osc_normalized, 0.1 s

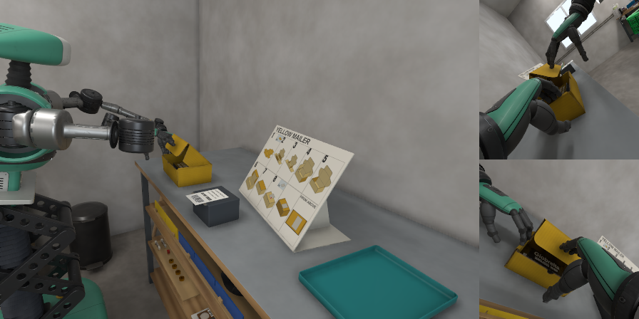R 508 9 910, 45 -3 -89, 89 -7 45, 96, tips 15 -12 123, 21 105 124, 4 107 125, -12 107 122, -28 103 103. L 584 136 853, -1 -57 -82, 4 82 -57, 57, tips 15 -11 125, 21 -83 126, 4 -83 125, -13 -83 122, -27 -83 111. Base. Camera 162 -1105 1224, 54 79 -29, 83 -55 4

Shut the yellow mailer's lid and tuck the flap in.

[0.000, 0.003, -0.006, 0.001, -0.004, 0.001, -1.00, 0.000, 0.000, 0.000, 0.000, 0.000, 0.000, 0.000, 0.000, 0.000, 0.000, 0.000, 0.000, 0.000, 0.000, 0.000, 0.000, 0.000, 0.000, 0.000, 0.000, 0.000, 0.12, 0.000, 0.000, 0.000, 0.000, 0.000, 0.000, 0.000, 0.000, 0.000, 0.000, 0.000, 0.000, 0.000, 0.000, 0.000, 0.000, 0.000, 0.000]
